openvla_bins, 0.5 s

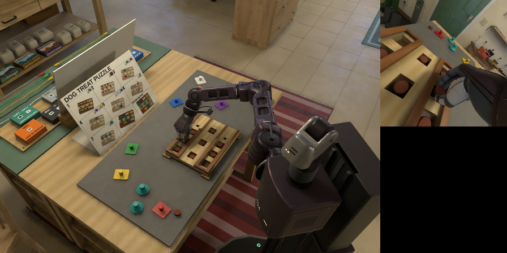R -22 50 1411, 1 68 73, -62 58 -53, 19, tips 12 23 104, 20 54 105, 5 54 105, -9 35 48, -18 35 43. Base. Camera 1120, 0 -68 -73

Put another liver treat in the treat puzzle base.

129 123 122 128 128 128 116 127 116 130 129 139 129 128 138 129 128 127 131 128 127 131 128 128 128
